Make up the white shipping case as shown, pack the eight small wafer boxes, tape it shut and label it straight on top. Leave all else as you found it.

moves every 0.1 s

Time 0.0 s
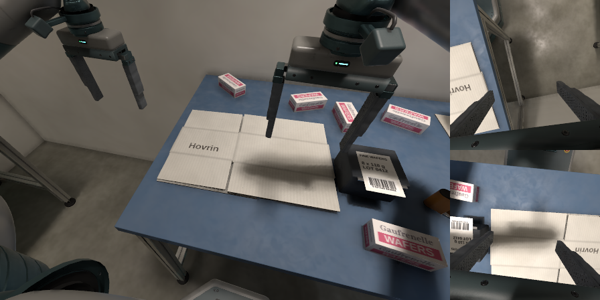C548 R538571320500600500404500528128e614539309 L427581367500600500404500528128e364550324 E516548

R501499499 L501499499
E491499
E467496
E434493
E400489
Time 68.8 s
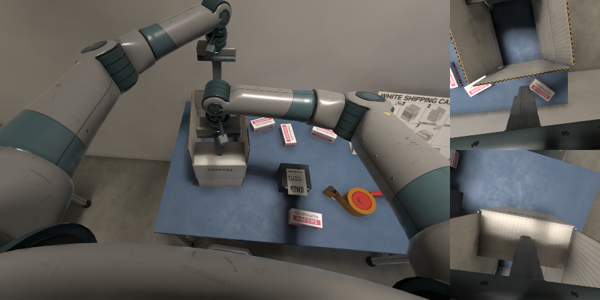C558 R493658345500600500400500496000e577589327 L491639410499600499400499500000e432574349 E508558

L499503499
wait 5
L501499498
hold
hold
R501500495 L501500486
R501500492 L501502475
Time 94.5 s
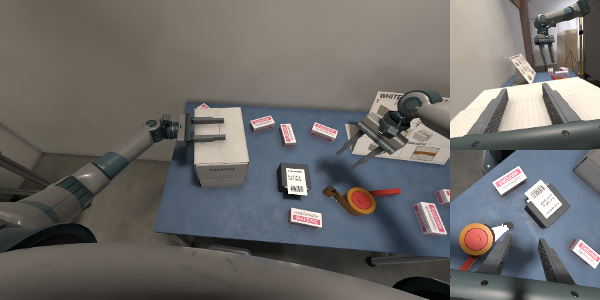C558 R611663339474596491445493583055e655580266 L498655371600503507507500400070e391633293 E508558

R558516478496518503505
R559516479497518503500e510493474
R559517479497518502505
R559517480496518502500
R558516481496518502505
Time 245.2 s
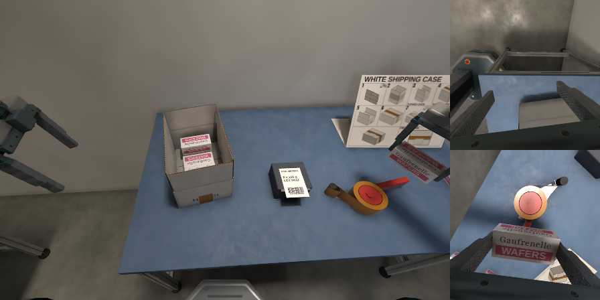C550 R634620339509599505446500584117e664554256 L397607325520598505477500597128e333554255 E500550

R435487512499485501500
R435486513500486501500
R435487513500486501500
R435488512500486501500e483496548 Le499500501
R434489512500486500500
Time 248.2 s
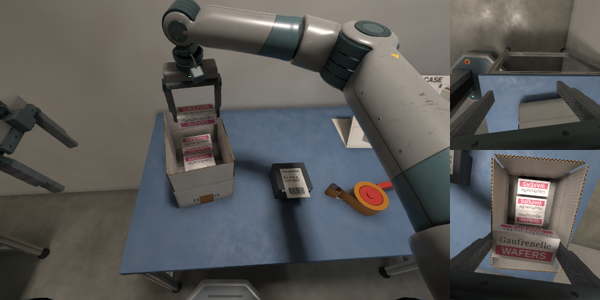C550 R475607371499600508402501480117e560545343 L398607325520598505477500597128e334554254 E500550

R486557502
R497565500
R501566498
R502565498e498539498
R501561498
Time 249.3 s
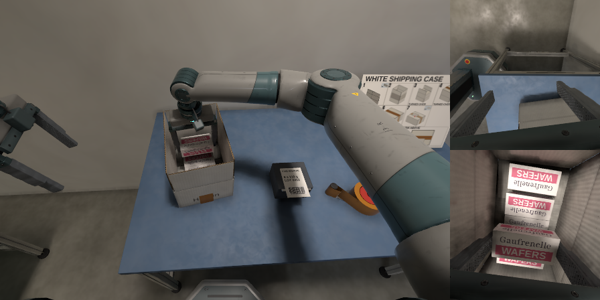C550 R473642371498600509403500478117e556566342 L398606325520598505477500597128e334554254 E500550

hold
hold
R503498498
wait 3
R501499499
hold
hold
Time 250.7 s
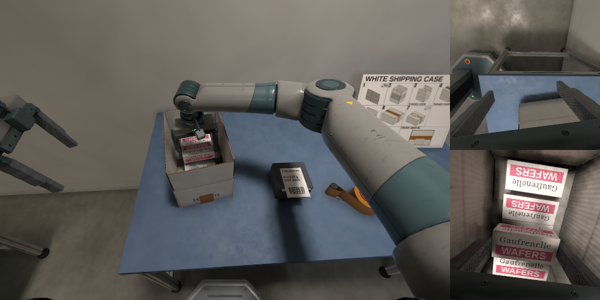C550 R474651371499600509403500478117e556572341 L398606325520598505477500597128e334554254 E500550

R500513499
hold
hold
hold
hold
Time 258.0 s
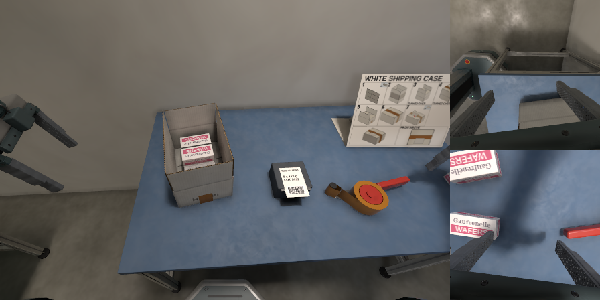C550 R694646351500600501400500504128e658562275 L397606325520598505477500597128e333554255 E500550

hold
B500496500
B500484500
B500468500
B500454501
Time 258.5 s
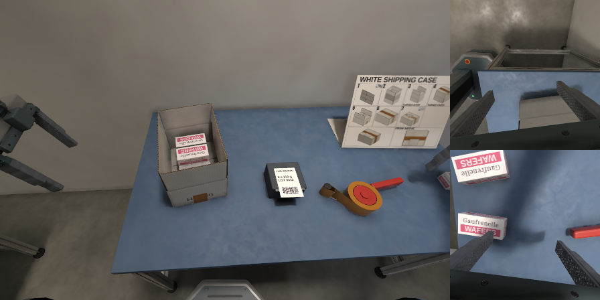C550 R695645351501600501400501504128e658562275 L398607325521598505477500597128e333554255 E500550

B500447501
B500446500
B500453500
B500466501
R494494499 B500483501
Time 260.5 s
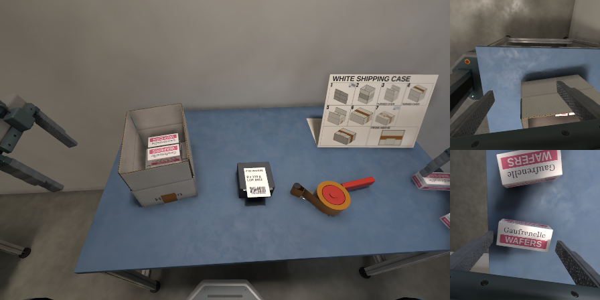C550 R696658350500600500400500504128e657566277 L397606325520598505477500597128e333554255 E500550

R502537498
R500526499
R499514499
hold
hold
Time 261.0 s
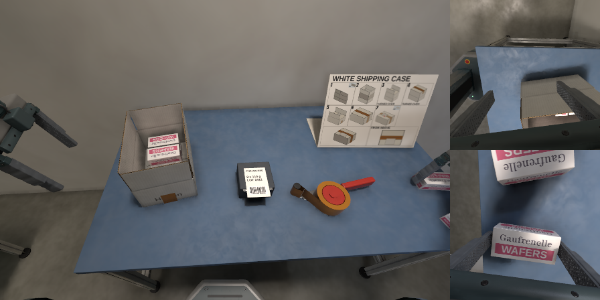C550 R696667350500600500400500504128e654572280 L397606325520598505477500597128e333554255 E500550

R500499499500500500483
hold
hold
hold
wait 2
R499477499
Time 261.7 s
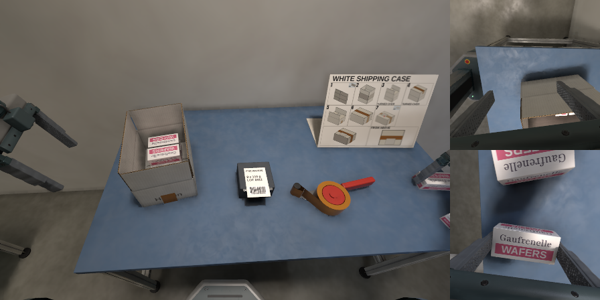C550 R696667350500600500400500504117e654572280 L397606325520598505477500597128e333554255 E500550

R498456498
R493439498
R486436497500499500500e512470480
R474440497
R464445496
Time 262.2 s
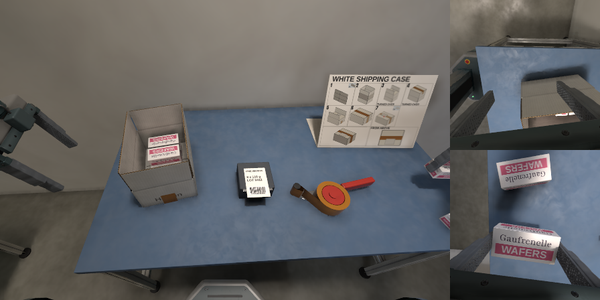C550 R692647349500600501400500503117e659562272 L397606325520598505477500597128e333554255 E500550

R456453496500498501500
R450458496
R444466497499498501500
R439472498499498501500
R437477499499498501500
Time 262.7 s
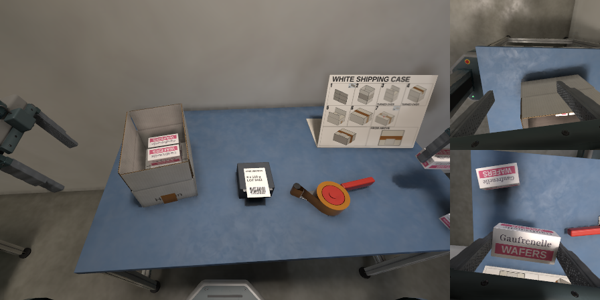C550 R672630348501600501400501501117e662557264 L397607325520598505477500597128e333554255 E500550

R436478500500498501500
R435480500500498501500
R434481500500497501500
R433482500e497496515
R433483501499498501500
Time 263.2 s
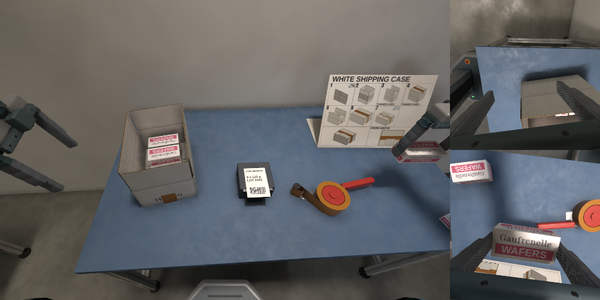C550 R646622348501600501400501498117e662555264 L397607325520598505477500597128e333554255 E500550

R433485501499498501500
R434487500499498501500
R434489500500498501500
R435489500500498501500e489497531
R435490502500498501500
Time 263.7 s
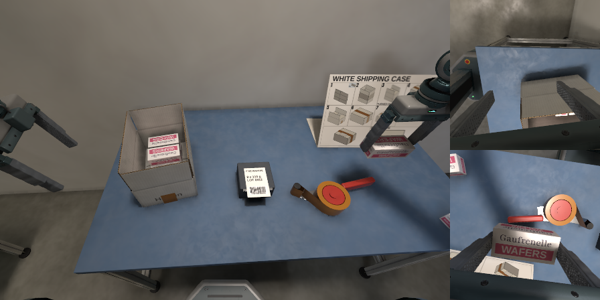C550 R616616349501600501400501495117e659554274 L397606325520598505477500597128e333554255 E500550

R436491503500498501500
R436492503500498501500
R436491502500498501500
R435491501500498501500
R434490501500498500500e472496546
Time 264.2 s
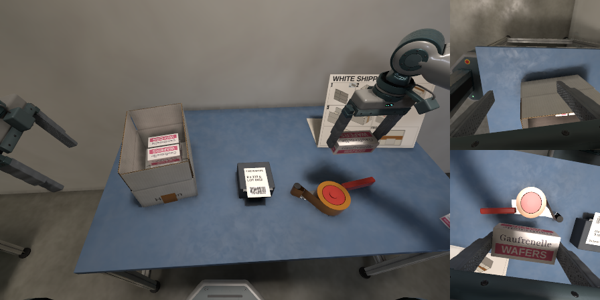C550 R590613350500600501400500493117e652554290 L397606325520598505477500597128e333554255 E500550

R434491503500498500500
R434492503500498500500
R435493502500498501500
R434493501500498501500e460496545 Le500502502
R435493501500498501500
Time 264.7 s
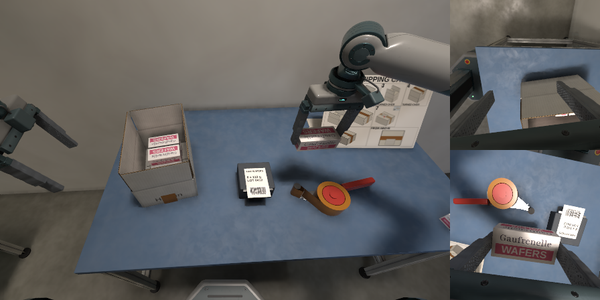C550 R562611352500600500401500490117e638553309 L397607325520598505477500597128e333554255 E500550

R436494501500498501500
R436494502500498501500
R436494503500498501500
R436494503500498500500e447494537
R436494502500498500500
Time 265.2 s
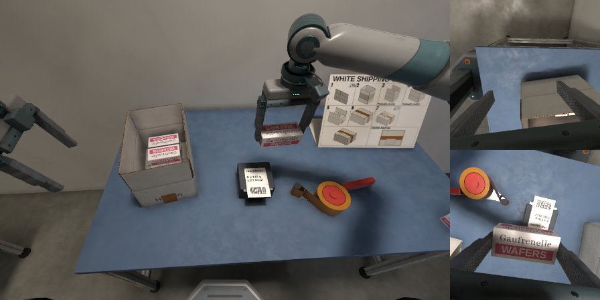C550 R535608353500600500401500487117e618551325 L397607325520598505477500597128e334554254 E500550

R436493501
R435492501500498501500
R435491501501498501500
R436491501501498501500
R436493501501498501500e438493519
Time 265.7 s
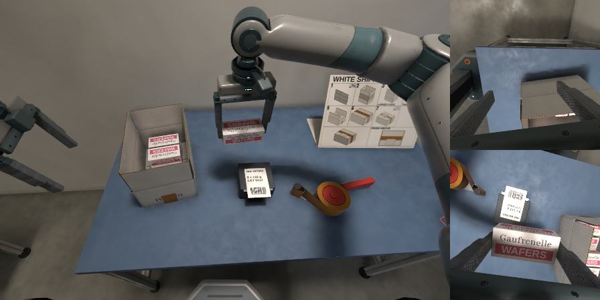C550 R508606354500600500401500485117e594548337 L398607325520598505477500597128e334554254 E500550

R436494501
R435494500500498501500
R435493500
R434492500501498501500
R434492500501498500500
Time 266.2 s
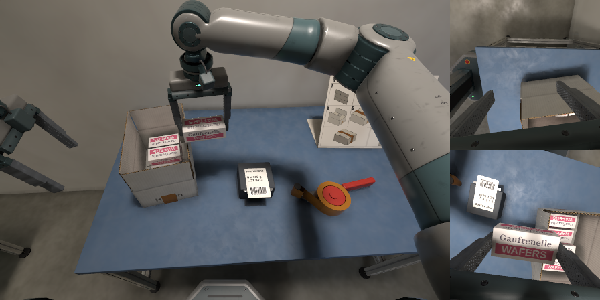C550 R484604355500600499402500483117e567546342 L398607325520598505477500597128e334554254 E500550

R435492500501498500500
R437493499501498501500e435493496
R437497500501498501500
R439503501501498501500
R444514501501498501500
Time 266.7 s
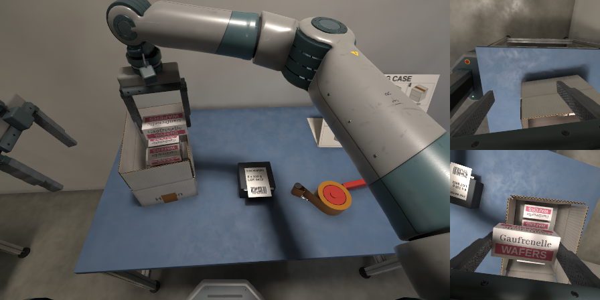C550 R454602355501600499402500479117e540543341 L398606325520598505477500597128e334554255 E500550

R454527501501498501500
R470544500
R486556501e484532497
R497564501
R501565501
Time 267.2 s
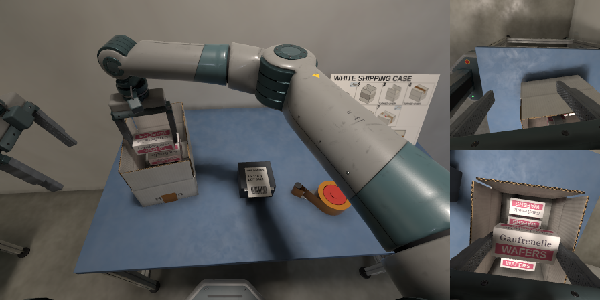C550 R444622356500600500402500478117e528553338 L398605325520598505477500597128e334554255 E500550

R502564500
R502559498
R502541498
R502521498
hold
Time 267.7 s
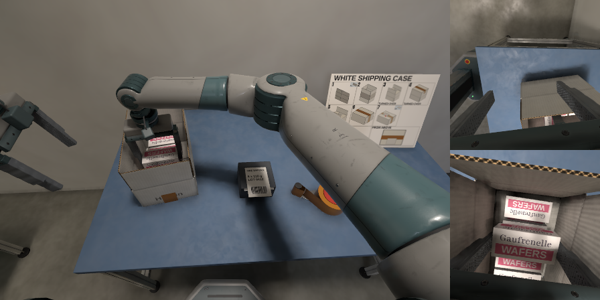C550 R444641356500600500402500478117e528566337 L398605325520598505477500597128e334554255 E500550

hold
hold
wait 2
R502498499e497497499
R503498498
hold
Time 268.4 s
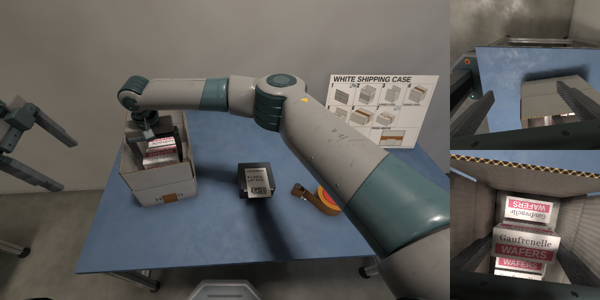C550 R445642356500600500402500478117e528567337 L398607325520598505477500597128e334554255 E500550

hold
hold
hold
R501512499
R501525499
R501532499
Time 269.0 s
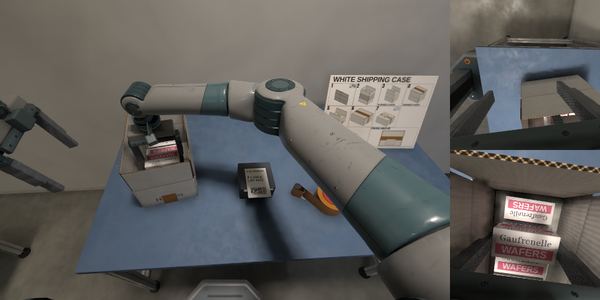C550 R445647356500600500402500478117e528569337 L398607325520598505477500597128e334554255 E500550

R501529499
R501520499
R501513498
hold
hold
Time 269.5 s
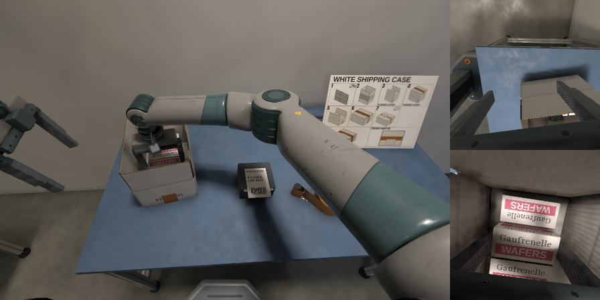C550 R445655355500600500402500478117e527575336 L398607325520598505477500597128e334554255 E500550

hold
R501500499500500500515
hold
hold
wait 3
R501477499e500485503
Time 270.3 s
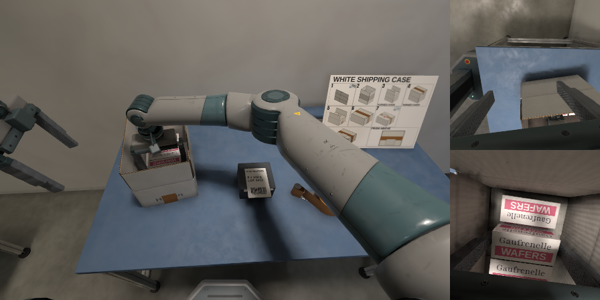C550 R445655356500600500402500478128e527575336 L398607325520598505477500597128e334554255 E500550

R501455499
R501437499
R500433498
R500433498
R500435498e498461502
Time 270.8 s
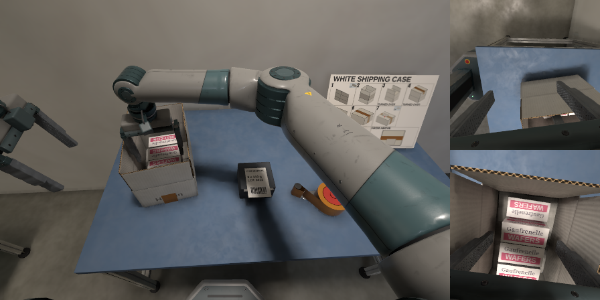C550 R445633356500600500402500478128e528561338 L398606325520598505477500597128e334554255 E500550

R502435497 Le500501501
R506437496
R521444494499500500500
R539457491
R555472490498500500500
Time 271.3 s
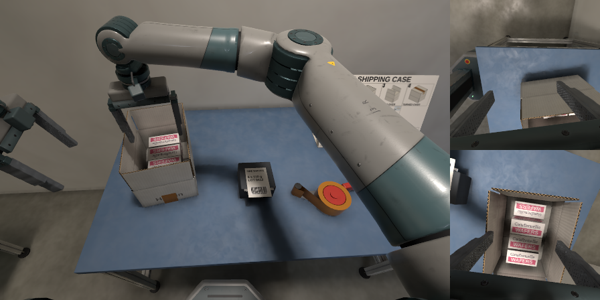C550 R450609354500600500402500478128e535546340 L398606325520598505477500597128e335554255 E500550

R564483489
R566493489498500499500
R567499489
R566503488498499499500
R565504488497499499500
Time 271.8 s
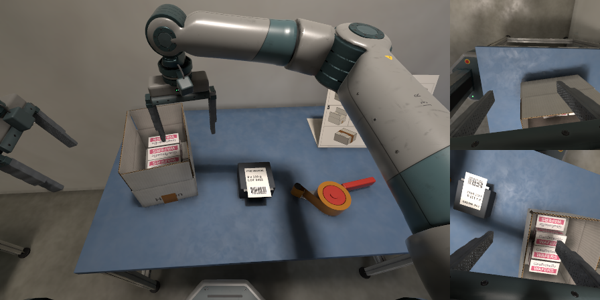C550 R473605351500600499402500478128e560546343 L398606325520598505477500597128e334554255 E500550

R565506489
R566506489e559506493
R567507490498500499500 Le500500502
R568506489498500499500e561505486
R569506489498500499500
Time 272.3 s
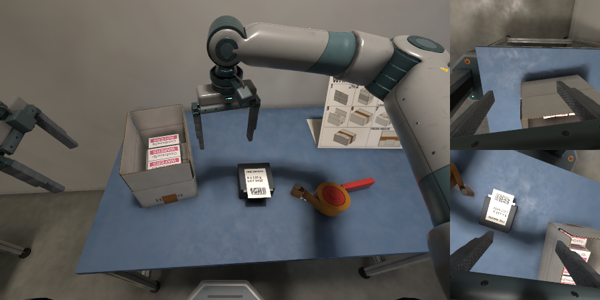C550 R502608346500600496403499477128e586550340 L398607325520598505477500597128e334554254 E500550

R569504489498500499500
R569504487498500499500
R568505487498500499500
R567504488498499499500
R566503490498499499500
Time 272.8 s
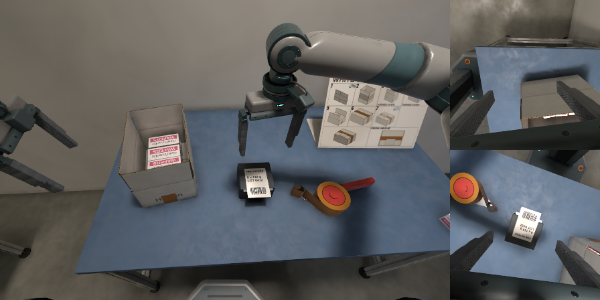C550 R528610342501600494403499477128e612552329 L398607325520598505477500597128e334554254 E500550

R566504490498500499500
R566505490498500499500e552502461
R566507490498500499500
R566507491
R567507491498500499500
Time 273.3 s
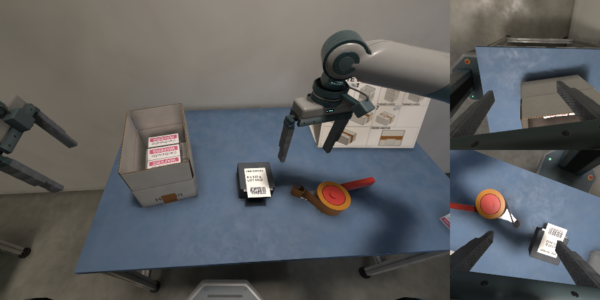C550 R557612339502600492403499476128e634553312 L397606325520598505477500597128e333554254 E500550

R567507491
R567507491498500499500
R566507490
R565506489499499499500
R565506489499499499500
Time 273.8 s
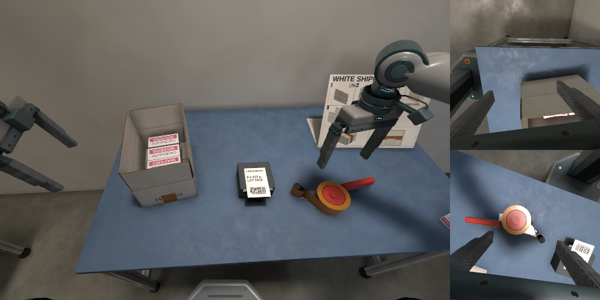C550 R584615335502599489403499476128e651555291 L397606325520598505477500597128e333554255 E500550

R565506490498499499500
R565506491e521497456
R565507490498500499500
R565507490
R565509489499500499500
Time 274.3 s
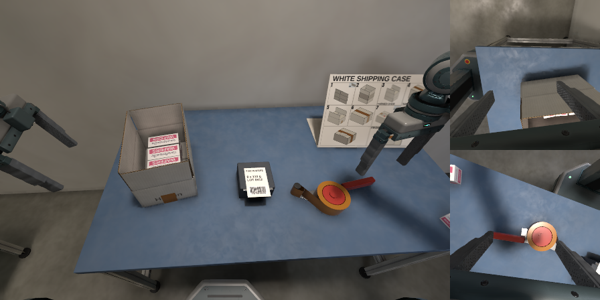C550 R611618332502599487403499475128e660554272 L397606325520598505477500597128e333554255 E500550

R565510489499500499500
R565511488
R565511488499500498500
R564511487499500498500
R563512487
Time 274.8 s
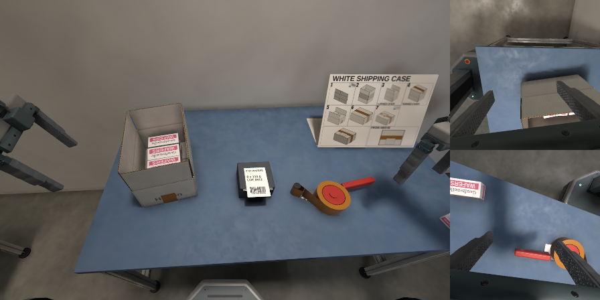C550 R638623327503599485403499475128e664554257 L397606325520598505477500597128e333554255 E500550

R563513487499499499500
R563515487498499499500
R563517485
R562519484
R560522483499500499500
